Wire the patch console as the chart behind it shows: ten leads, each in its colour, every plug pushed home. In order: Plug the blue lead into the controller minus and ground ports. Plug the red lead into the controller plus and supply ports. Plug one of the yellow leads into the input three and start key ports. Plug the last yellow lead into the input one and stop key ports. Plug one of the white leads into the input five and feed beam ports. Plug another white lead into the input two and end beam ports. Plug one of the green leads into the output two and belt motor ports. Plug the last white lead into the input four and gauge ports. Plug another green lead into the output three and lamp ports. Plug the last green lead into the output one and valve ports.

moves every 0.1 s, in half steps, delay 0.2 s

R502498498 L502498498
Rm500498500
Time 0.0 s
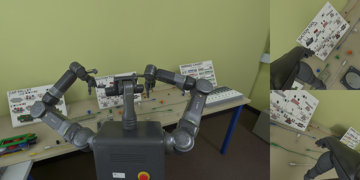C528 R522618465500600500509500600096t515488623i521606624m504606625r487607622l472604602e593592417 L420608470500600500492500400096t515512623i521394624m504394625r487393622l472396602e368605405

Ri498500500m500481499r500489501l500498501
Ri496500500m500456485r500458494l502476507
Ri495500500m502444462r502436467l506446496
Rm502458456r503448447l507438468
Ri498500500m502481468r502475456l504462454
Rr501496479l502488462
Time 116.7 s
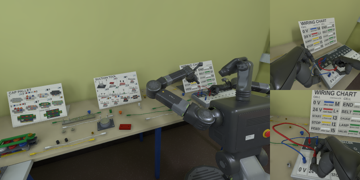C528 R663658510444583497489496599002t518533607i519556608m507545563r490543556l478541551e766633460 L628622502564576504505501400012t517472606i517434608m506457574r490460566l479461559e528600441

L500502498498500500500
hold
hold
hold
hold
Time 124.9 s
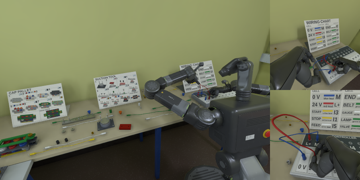C528 R663663509441581493489500599000t520535604i519555606m507544565r490541558l478540553e767634458 L625620498565576508512500401012t517472606i517434608m506457574r490460566l479461559e526599437

R510482498t499493502i498512502m500500502r500499504l501499502 L490480498
R518474498t499497501i499508501m500500506l501498503 L488482496500498500500
R530466490m499500506r500500504 L488482498
R538458478m499500506r500501503l500500502 L490482498500498502500
R548448466r500501503l500500502 L490482498
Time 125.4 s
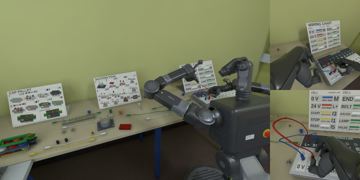C528 R666660509441581493489501599012t518527607i517566608m507544569r490540562l479538556e769633456 L622615498565576509513500401012t517472606i517434608m506457574r490460566l479461559e525597435

R552442458m500500502r500500502 L490482498500498500500
R558436456r500500502l500500502 L488482498
R562428458 L488482498500498500500
R552418462 L488482498
R532416468500498502500l500501501 L490482498500498500500
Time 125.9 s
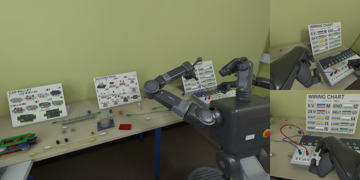C528 R679645499441581493489500599012t518528607i518566608m506543574r491541566l479538558e776625441 L619611498564576510515500401012t517472606i517434608m506457574r490460566l479461559e524596433

R480432486500496502500 L488482500500496500500
R430450502498494504500 L488484500
R400462515498494504500e445506636 L486484500
R394468519500496504500e433496630 L486484500500498500500
R394470519500496504500 L488480498e498490490
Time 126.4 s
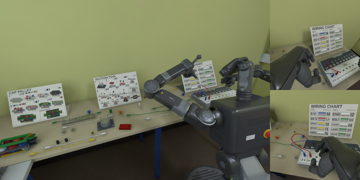C528 R676628495440579491486500599012t518528607i518566608m506543574r490541566l478539560e776623442 L617606498564576511517500402012t517472606i517434608m506457574r490460566l479461559e524595432

R396470517500496504500 L490480496502498500500
R398470515500496504500 L490480496
R400474515500496504500 L490484496500498500500
R412478515500496504500 L490484498
R432480510 L492488498500498500500
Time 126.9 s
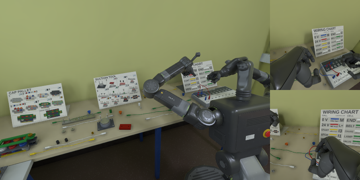C528 R646620501438577488482501598012t518528607i518566608m506543574r490541566l478539560e751619477 L613602498563576513519501402012t517472606i517434608m506457574r490460566l479461559e523593430

R464488504500498502500
R490494500
hold
R502498498
hold
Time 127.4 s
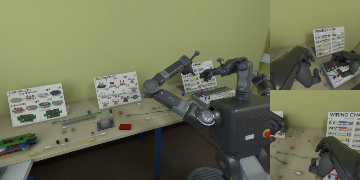C528 R637618503437576487480501598012t518528607i518566608m506543574r490541566l478539560e743618483 L612600498563576513520501402012t517472606i517434608m506457574r490460566l479461559e523593429

hold
hold
L502498498
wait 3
Re506490496
Re518468486
Re520454480
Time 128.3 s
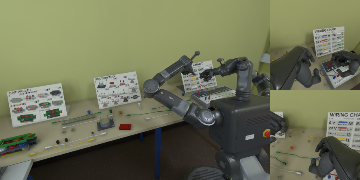C528 R637618503437576487480501598012t518528607i518566608m506543574r490541566l478539560e743618483 L613600498563576513520501402012t517472606i517434608m506457574r490460566l479461559e523593430

Re518452478
Re514452478
Re514454478
Re510454476
Re512456476
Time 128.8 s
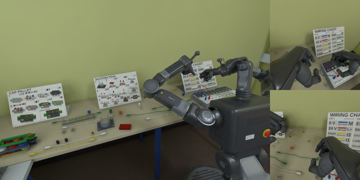C528 R637618503437576487480501598012t518528607i518566608m506543574r490541566l478539560e747607478 L613600498563576513520501402012t517472606i517434608m506457574r490460566l479461559e523593430

Re508460478
hold
hold
hold
hold
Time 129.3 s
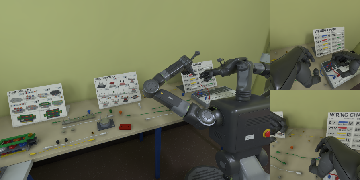C528 R637618503437576487480501598012t518528607i518566608m506543574r490541566l478539560e749597472 L612600498563576513520501402012t517472606i517434608m506457574r490460566l479461559e523593430

B502498504
B506492515
B511485529
L504500504 B517478542
B522473553
B526468563
